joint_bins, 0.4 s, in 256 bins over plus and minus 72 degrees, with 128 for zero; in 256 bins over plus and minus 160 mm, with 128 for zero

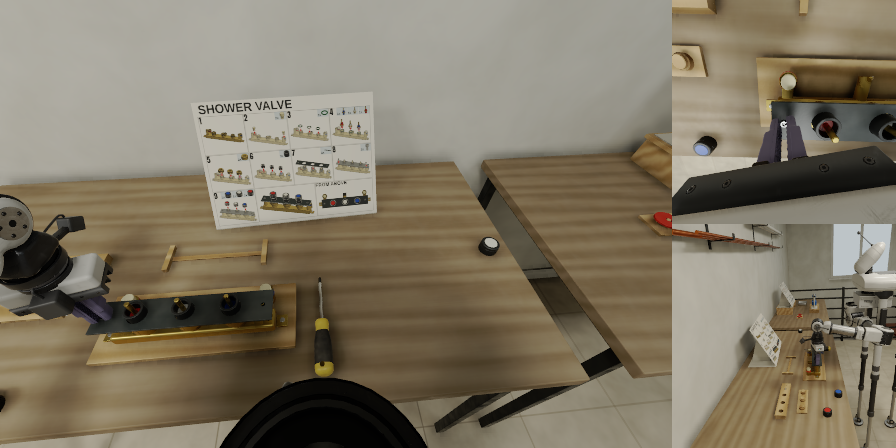R joints -109 89 78 113 87 101 -17, 511 366 99, 2 1 -100, 24 -97 -1, 9. Torso joints 586. Base. Head -6 47. Camera 249 -8 557, 68 -7 -73, -10 -100 0

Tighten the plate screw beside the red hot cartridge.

128 128 128 128 128 129 189 0 128 128 128 128 128 128
